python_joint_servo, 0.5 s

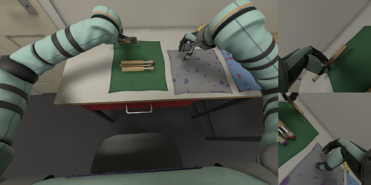R joints 57 59 -23 131 98 -129 107, 494 -207 926, 0 0 -100, 100 -1 0, 40, tips 13 13 104, 18 66 105, 4 65 105. L joints 80 40 -53 105 65 -107 104, 606 53 905, 21 -1 -98, -98 3 -21, 11, tips 13 -27 104, 17 -51 105, 4 -50 105. Torso joints 155. Base. Head -3 52. Camera 191 -5 1242, 41 -4 -91, -6 -100 1
right.servo_j([0.999, 1.038, -0.401, 2.290, 1.703, -2.251, 1.868])
right.gripper.move(0.040)
right.move_thumb(0.013, 0.013, 0.104)
right.move_index(0.018, 0.066, 0.105)
right.move_middle(0.004, 0.065, 0.105)
left.servo_j([1.392, 0.692, -0.928, 1.841, 1.133, -1.874, 1.809])
left.gripper.move(0.011)
left.move_thumb(0.013, -0.027, 0.104)
left.move_index(0.017, -0.051, 0.105)
left.move_middle(0.004, -0.050, 0.105)
torso.move(0.155)
base.move(0.000, 0.000, 0.000)
head.move(-0.058, 0.902)

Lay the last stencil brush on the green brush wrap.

right.servo_j([0.998, 1.037, -0.401, 2.290, 1.702, -2.251, 1.868])
left.servo_j([1.383, 0.571, -0.998, 2.065, 1.134, -2.200, 2.137])
left.gripper.move(0.000)
left.move_thumb(0.012, -0.035, 0.102)
left.move_index(0.017, -0.047, 0.103)
left.move_middle(0.004, -0.046, 0.103)
base.move(0.000, 0.000, 0.001)
